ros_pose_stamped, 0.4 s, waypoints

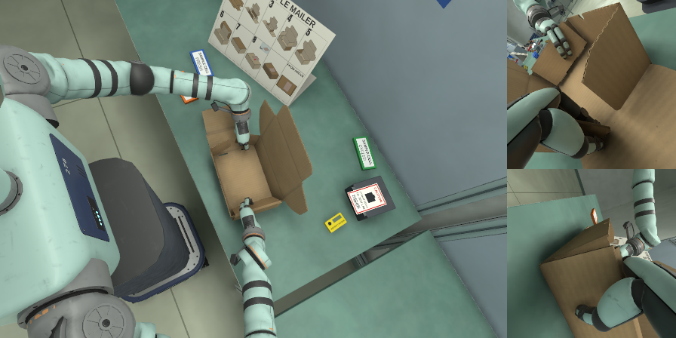R 410 -120 35, 45 20 -87, 5 97 25, 24, tips 13 29 103, 20 67 106, 3 64 105. L 488 113 18, 8 -2 -100, 19 98 -1, 0, tips 7 -31 104, 18 -38 104, 3 -44 105. Base. Camera 231 -233 971, 25 24 -94, 89 -44 12
right_pose: {position: {x: 0.4098, y: -0.1200, z: 0.0350}, orientation: {x: 0.056, y: 0.966, z: 0.117, w: 0.224}}
right_gripper: {position: 0.0240}
right_thumb: {thumb_x: 0.0129, thumb_y: 0.0290, thumb_z: 0.1031}
right_index: {index_x: 0.0198, index_y: 0.0667, index_z: 0.1057}
right_middle: {middle_x: 0.0035, middle_y: 0.0645, middle_z: 0.1048}
left_pose: {position: {x: 0.4878, y: 0.1132, z: 0.0181}, orientation: {x: 0.094, y: 0.995, z: -0.007, w: 0.042}}
left_gripper: {position: 0.0000}
left_thumb: {thumb_x: 0.0067, thumb_y: -0.0310, thumb_z: 0.1039}
left_index: {index_x: 0.0177, index_y: -0.0380, index_z: 0.1040}
left_middle: {middle_x: 0.0028, middle_y: -0.0438, middle_z: 0.1055}
base: {forward: 0.0000, left: 0.0000, turn_left: 0.000}

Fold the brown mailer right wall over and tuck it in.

right_pose: {position: {x: 0.4101, y: -0.1202, z: 0.0178}, orientation: {x: 0.055, y: 0.966, z: 0.115, w: 0.225}}
right_gripper: {position: 0.0094}
right_thumb: {thumb_x: 0.0172, thumb_y: 0.0583, thumb_z: 0.0866}
right_index: {index_x: 0.0187, index_y: 0.0504, index_z: 0.1024}
right_middle: {middle_x: 0.0029, middle_y: 0.0514, middle_z: 0.1017}
left_pose: {position: {x: 0.4876, y: 0.1130, z: 0.0183}, orientation: {x: 0.094, y: 0.995, z: -0.005, w: 0.040}}
left_thumb: {thumb_x: 0.0128, thumb_y: -0.0449, thumb_z: 0.1000}
left_index: {index_x: 0.0167, index_y: -0.0320, index_z: 0.1010}
left_middle: {middle_x: 0.0036, middle_y: -0.0397, middle_z: 0.1042}
base: {forward: -0.0001, left: -0.0001, turn_left: 0.000}
